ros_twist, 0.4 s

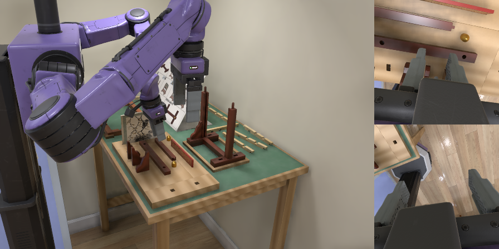R 349 -383 362, 0 0 -100, 0 -100 0, 94. L 366 -10 107, 21 4 -98, 19 -98 0, 34. Base. Camera 140 -1060 653, 27 86 -43, 96 -29 3

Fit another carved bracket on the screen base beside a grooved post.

right_twist: {linear: {x: 0.000, y: 0.000, z: 0.000}, angular: {x: 0.00, y: 0.00, z: 0.00}}
right_gripper: {position: 0.094}
left_twist: {linear: {x: -0.156, y: -0.109, z: -0.033}, angular: {x: 0.00, y: 0.00, z: 0.00}}
left_gripper: {position: 0.034}
cmd_vel: {linear: {x: 0.000, y: 0.000}, angular: {z: 0.000}}
